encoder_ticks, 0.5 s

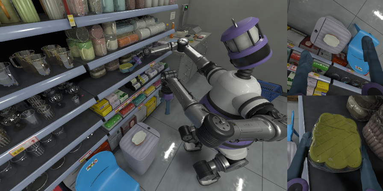R joints -43 114 31 80 -21 23 -55, 650 -489 943, 84 34 -43, 38 -92 0, 86. L joints 101 7 -85 87 101 -97 81, 445 -28 892, 0 0 -100, 0 100 0, 100. Torso joints 56. Camera 653 505 1436, -11 -77 -63, -99 14 -1
1560,3339,2401,2963,1804,2315,1419,86,3203,2130,1077,3034,3199,948,2965,100,56

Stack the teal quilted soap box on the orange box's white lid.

1769,3265,2240,3104,1692,2307,1491,65,3203,2131,1077,3034,3198,949,2965,100,56
